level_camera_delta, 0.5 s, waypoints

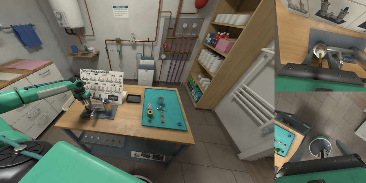R 522 336 113, 0 100 0, 57 0 -82, 110. L -415 565 509, 0 100 0, 100 0 -8, 48. Base. Camera 1478, 0 65 76, 100 0 0

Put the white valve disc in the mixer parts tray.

R500500500 L500500500501500500482 B500500500
